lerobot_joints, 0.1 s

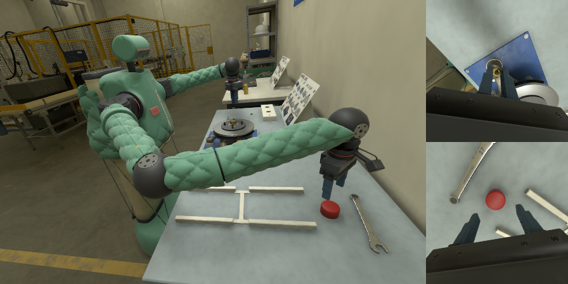R joints 81 48 -73 72 -99 98 -115, 939 -465 103, 0 0 -100, -67 -74 0, 72. L joints 93 53 -79 130 100 -99 126, 574 181 202, 0 0 -100, 75 -66 0, 16. Torso joints 554. Base. Camera 729 -973 535, -24 86 -45, 97 21 -12
{"right_j1.pos": 81.4, "right_j2.pos": 47.8, "right_j3.pos": -73.1, "right_j4.pos": 71.6, "right_j5.pos": -99.0, "right_j6.pos": 97.6, "right_j7.pos": -115.4, "right_grip.pos": 65, "left_j1.pos": 93.4, "left_j2.pos": 53.3, "left_j3.pos": -79.2, "left_j4.pos": 129.9, "left_j5.pos": 99.7, "left_j6.pos": -98.8, "left_j7.pos": 125.9, "left_grip.pos": 15, "t1.pos": 554.0, "forward.pos": 0.0, "left.pos": 0.0, "turn_left.pos": 0.0}

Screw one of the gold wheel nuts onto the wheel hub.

{"right_j1.pos": 82.0, "right_j2.pos": 47.9, "right_j3.pos": -74.2, "right_j4.pos": 71.7, "right_j5.pos": -98.4, "right_j6.pos": 97.1, "right_j7.pos": -115.3, "right_grip.pos": 65, "left_j1.pos": 94.1, "left_j2.pos": 48.0, "left_j3.pos": -80.2, "left_j4.pos": 128.6, "left_j5.pos": 99.7, "left_j6.pos": -98.2, "left_j7.pos": 133.9, "left_grip.pos": 0, "t1.pos": 555.8, "forward.pos": 0.0, "left.pos": 0.0, "turn_left.pos": 0.0}
